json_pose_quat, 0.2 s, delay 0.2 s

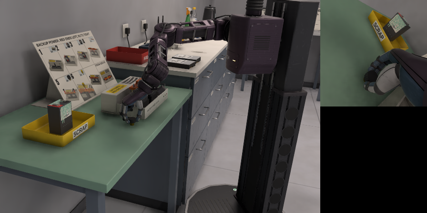R 545 128 23, 0 0 -100, 100 9 0, 22, tips 13 21 104, 20 55 106, 5 56 105, -8 34 54, -18 33 49. Base. Camera 677 1200 484, -20 -91 -35, -98 20 4
{"arm": {"position": [0.545, 0.128, 0.023], "rotation": [0.001, -0.675, -0.738, 0.001], "gripper": 0.022, "thumb": [0.013, 0.021, 0.104], "index": [0.020, 0.055, 0.106], "middle": [0.005, 0.056, 0.105], "ring": [-0.008, 0.034, 0.054], "little": [-0.018, 0.033, 0.049]}, "base": [0.000, 0.000, 0.000]}

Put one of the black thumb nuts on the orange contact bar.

{"arm": {"position": [0.545, 0.127, 0.028], "rotation": [0.002, -0.658, -0.753, 0.001], "gripper": 0.006, "thumb": [0.014, 0.036, 0.100], "index": [0.019, 0.048, 0.103], "middle": [0.004, 0.049, 0.102], "ring": [-0.008, 0.034, 0.051], "little": [-0.018, 0.033, 0.046]}}
